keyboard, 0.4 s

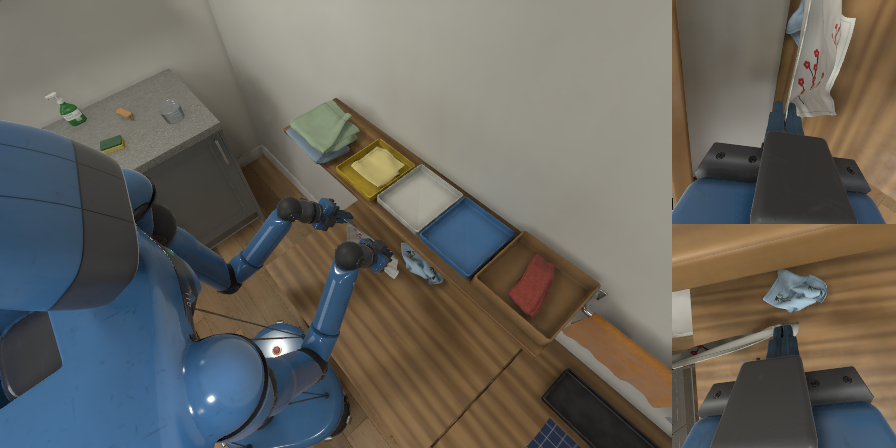R 78 922 468, 49 78 39, 63 0 -78, 2. L -42 920 611, 72 64 25, -51 75 -42, 6. Base. Camera 1138, -7 84 54, 100 9 0

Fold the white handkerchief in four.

R> a22 f31 s17 k2 j3 x2 L> a21 f31 s17 j1 x4
